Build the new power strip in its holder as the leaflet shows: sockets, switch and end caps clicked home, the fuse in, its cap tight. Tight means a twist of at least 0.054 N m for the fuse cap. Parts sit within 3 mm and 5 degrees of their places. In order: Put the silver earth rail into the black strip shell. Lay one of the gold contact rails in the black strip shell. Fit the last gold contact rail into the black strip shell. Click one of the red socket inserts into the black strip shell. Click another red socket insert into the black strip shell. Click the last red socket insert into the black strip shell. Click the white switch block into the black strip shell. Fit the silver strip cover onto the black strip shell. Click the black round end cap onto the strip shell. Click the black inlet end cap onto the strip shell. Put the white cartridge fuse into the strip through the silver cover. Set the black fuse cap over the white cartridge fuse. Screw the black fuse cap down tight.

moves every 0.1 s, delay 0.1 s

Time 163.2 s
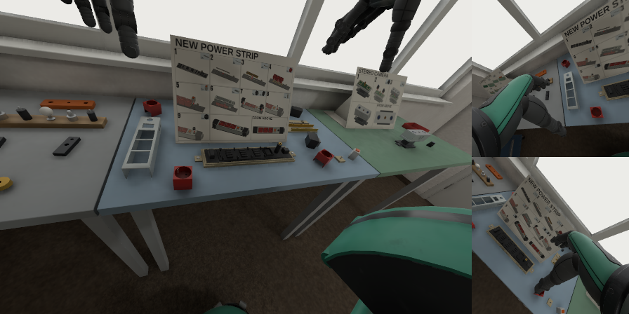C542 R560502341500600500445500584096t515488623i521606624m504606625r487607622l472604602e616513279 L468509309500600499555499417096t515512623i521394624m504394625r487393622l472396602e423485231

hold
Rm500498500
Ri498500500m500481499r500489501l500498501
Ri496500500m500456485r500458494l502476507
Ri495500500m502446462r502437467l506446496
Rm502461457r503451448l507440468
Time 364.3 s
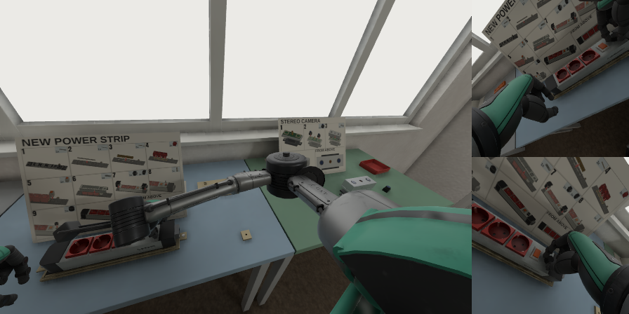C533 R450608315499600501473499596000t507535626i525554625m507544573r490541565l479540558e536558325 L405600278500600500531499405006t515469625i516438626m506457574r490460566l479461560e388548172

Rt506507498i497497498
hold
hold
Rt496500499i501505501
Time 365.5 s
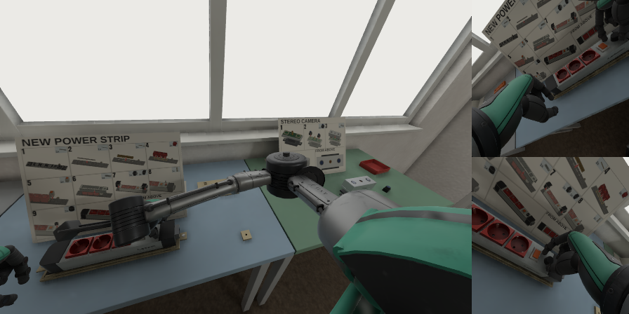C533 R450608316499600501473499596004t505533626i530561626m507544573r490541565l479540558e536558325 L405600278500600500531499405006t515469625i516438626m506457574r490460566l479461560e388548172

Rt503511498i494490498
Rt505509499i495493499
Rt505508499
Ri498497499
hold
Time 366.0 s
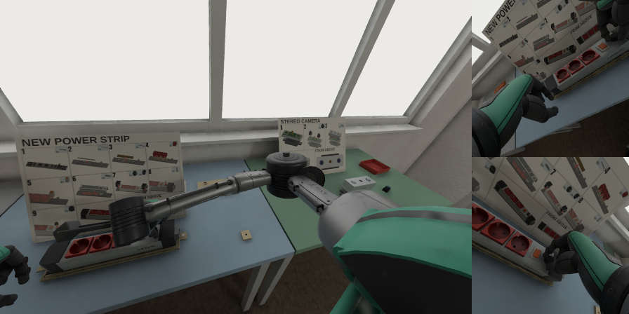C533 R450608315499600501473499596000t506535626i525555625m507544573r490541565l479540558e536558325 L405600278500600500531499405006t515469625i516438626m506457574r490460566l479461560e388548172

Rt505508498
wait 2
Ri498496498
hold
Rt498502499i501503500
Rt496500499i503505501
Rt495499499i504506501
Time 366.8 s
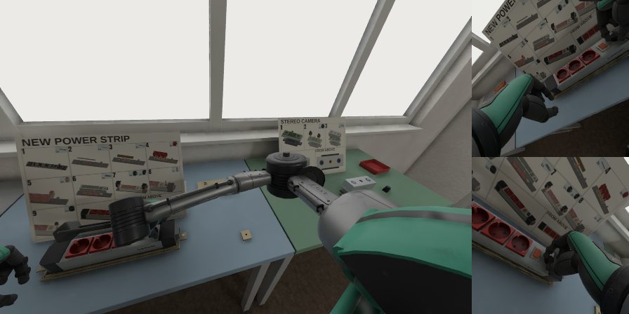C533 R450608315499600501473499596000t506535625i525556625m507544573r490541565l479540558e536558325 L405600278501600500531499405006t515469625i516438626m506457574r490460566l479461560e388548172

hold
Rt495501499i503501500
Rt494502499i502499500
hold
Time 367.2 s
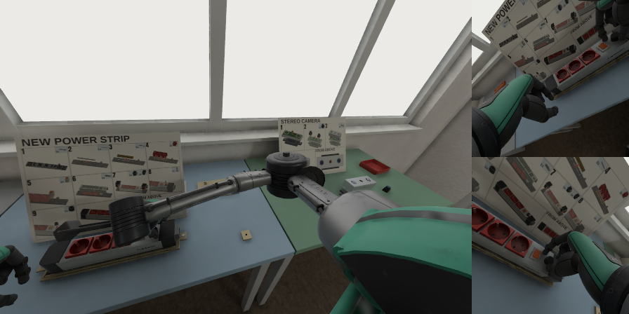C533 R450608316499600501473499596004t505533625i530561626m507544573r490541565l479540558e536558325 L405600278501600500531499405006t515469625i516438626m506457574r490460566l479461560e388548172

Rt495504499i500497500
Rt498506499i497494499
Rt502510498i495491498
Rt504512498i494491498
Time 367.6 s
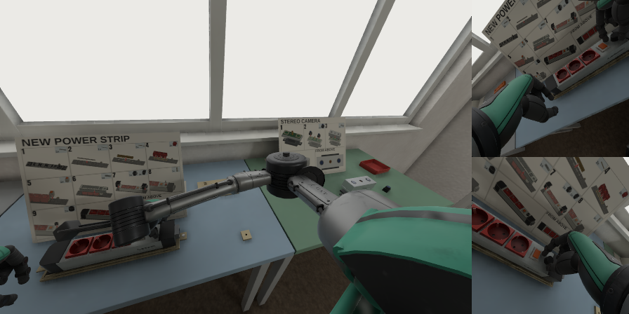C533 R450608315499600501473499596000t505535626i527555625m507544573r490541565l479540558e536558325 L405600278500600500531499405006t515469625i516438626m506457574r490460566l479461560e388548172

Rt506508499i497496499
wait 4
Ri498497498
hold
hold
Rt505507498
Rt496501499i502503501
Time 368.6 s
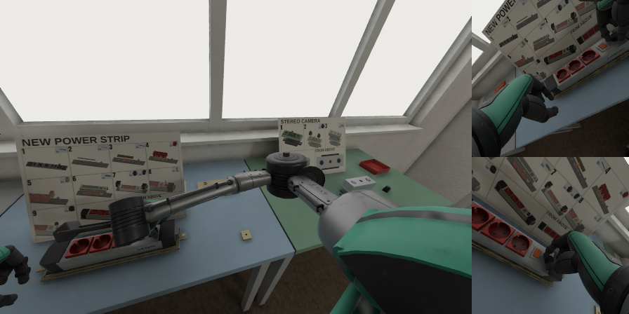C533 R450608315499600501473499596000t507535626i525555625m507544573r490541565l479540558e536558325 L405600278501600500531499405006t515469625i516438626m506457574r490460566l479461560e388548172

Rt494499499i504505501
Ri504505501
Rt495500499i503503500
Rt494501499
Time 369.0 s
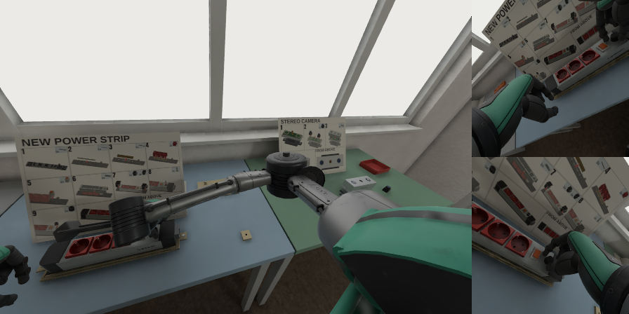C533 R450608315499600501473499596003t505534626i528560626m507544573r490541565l479540558e536558325 L405600278501600500531499405006t515469625i516438626m506457574r490460566l479461560e388548172

Rt494502499i501500500
Rt495503499i501498500
Rt497505499i499496500
Rt501508498i496493498
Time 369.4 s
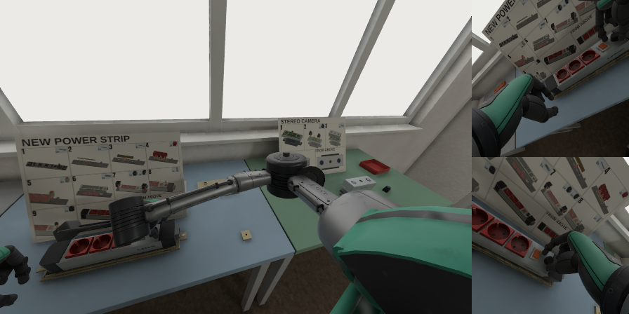C533 R450608316499600501473499596003t505534626i530560626m507544573r490541565l479540558e536558325 L405600278501600500531499405006t515469625i516438626m506457574r490460566l479461560e388548172

Rt504511497i494491497
Rt506508498i496494498
hold
Rt505507499i498496499
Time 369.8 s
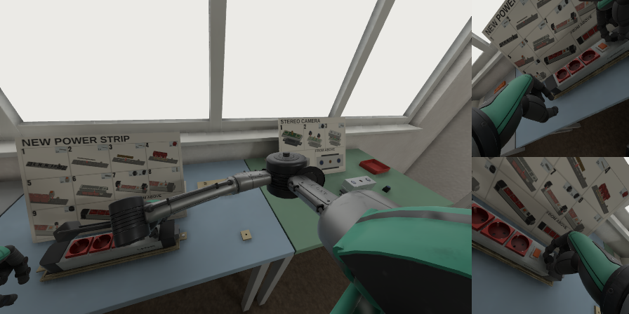C533 R450608315499600501473499596000t506536625i526555624m507544573r490541565l479540558e536558325 L405600278500600500531499405006t515469625i516438626m506457574r490460566l479461560e388548172

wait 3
Ri498497499
hold
hold
Rt503510498i499495498
Rt499506498i501499499
Rt495501499i504504501
Rt494499499i504506501
Rt497497499i501507501
Rt502495499i495507500
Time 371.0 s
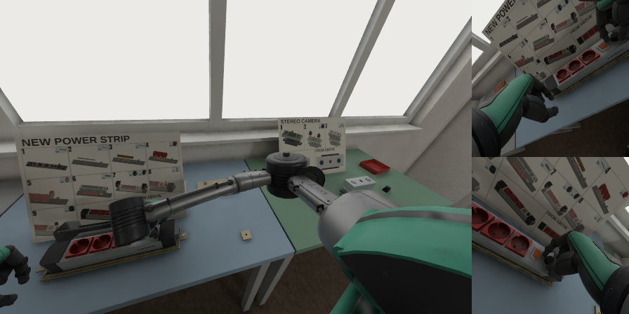C533 R450608315499600501473499596002t505535625i528558626m507544573r490541565l479540558e536558325 L405600278500600500531499405006t515469625i516438626m506457574r490460566l479461560e388548172

Rt507494499i490506500
Rt509495500i490504500
Rt500501500i500499500
Rt503499500i497500500m499500501l500499501
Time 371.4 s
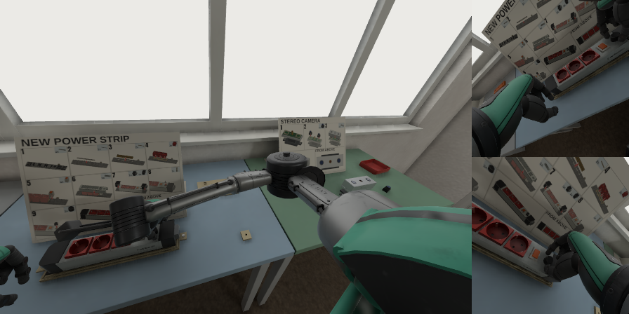C534 R450608316499600501473499596011t512529625i519566626m507544573r490541565l479540558e536558325 L405600278500600499531499405006t515469625i516438626m506457574r490460566l479461560e388548172

Rt503498500i497501500r500499501
R500500500500499500500
R500499500500494500500l500500501
R500499500500489500500i499500500
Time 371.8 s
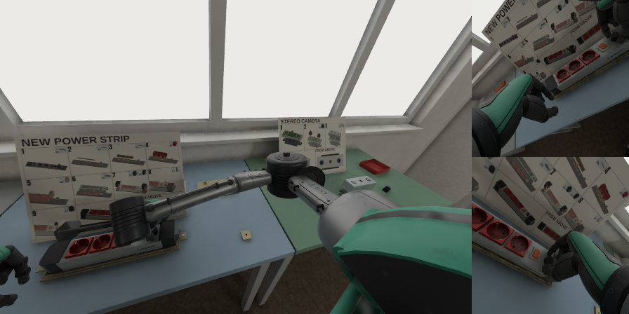C534 R450608316499600501473499596013t515527625i516567626m506544574r490540566l479539559e536558325 L405600278500600499531499405006t515469625i516438626m506457574r490460566l479461560e388548172

R500498500500485500500
R501499500500484500500e515492503
R501499499500479501500
R501499499500475501500
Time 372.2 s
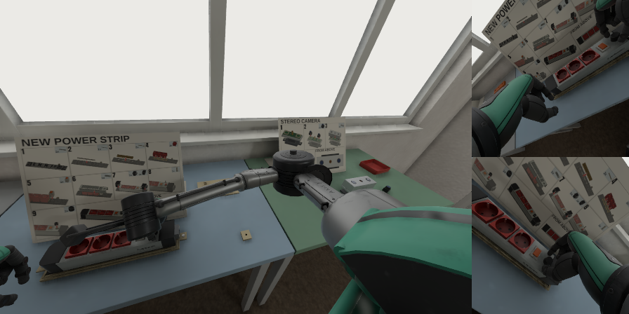C533 R450608316500600501455499589013t515527625i516567626m506544574r490540566l479539560e541556326 L405600278500600499531499405006t515469625i516438626m506457574r490460566l479461560e388548172

R501499500500481500500
R500499500500491500500
hold
hold
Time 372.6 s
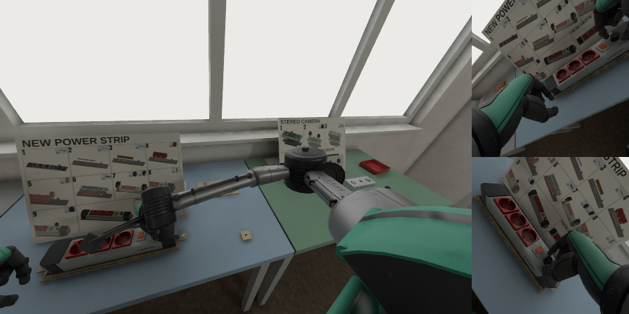C533 R450608316499600501435499576013t515527625i515567626m506544574r490540566l479539560e547554327 L405600278500600499531499405006t515469625i516438626m506457574r490460566l479461560e388548172

hold
Rt500506500i500494500
hold
Rt500506500i500493500
